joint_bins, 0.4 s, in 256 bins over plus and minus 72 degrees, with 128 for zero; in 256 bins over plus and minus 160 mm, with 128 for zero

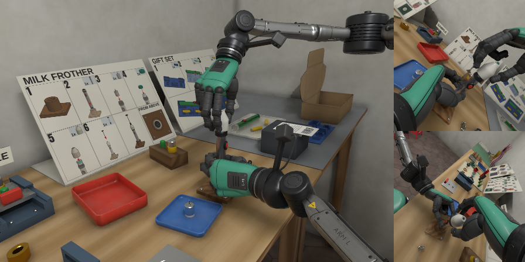R joints 90 24 -80 77 105 -68 -43, 530 31 175, 0 -1 -100, -3 100 -1, 40, tips 15 19 125, 24 74 126, 7 74 126, -10 40 66, -21 39 60. L joints 4 21 -33 112 -44 -29 144, 527 36 89, 63 -76 -17, -77 -64 0, 16, tips 14 -31 124, 22 -62 125, 6 -62 125, -10 -42 56, -22 -41 51. Torso joints 239. Base. Camera 196 570 383, 56 -75 -34, -81 -59 -2

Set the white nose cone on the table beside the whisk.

141 137 110 159 79 145 234 107 128 128 128 128 128 128 128 128 128 128 128 128 128 128 128 128 128 128 128 128 128 128 3 128 128 128 128 128 128 128 128 128 128 128 128 128 128 128 128 128 128 128
